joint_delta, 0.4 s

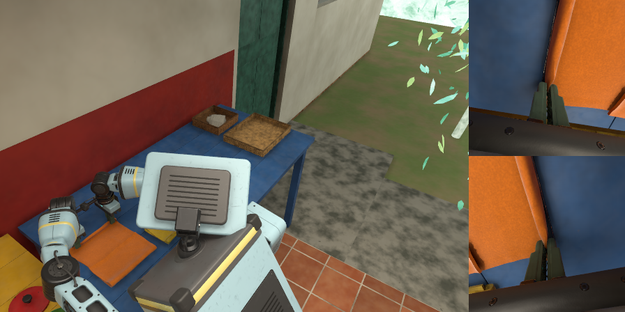R joints 131 6 -99 45 100 -88 -50, 678 -85 31, 1 0 -100, 100 -2 1, 4. L joints 131 4 -99 43 100 -88 -53, 679 77 33, 1 0 -100, -100 2 -1, 4. Torso joints 279. Base. Camera -266 439 1090, 44 -68 -59, -82 -57 5

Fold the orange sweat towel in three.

R584614493784479538671496 L572622511798465532677496 B500500500
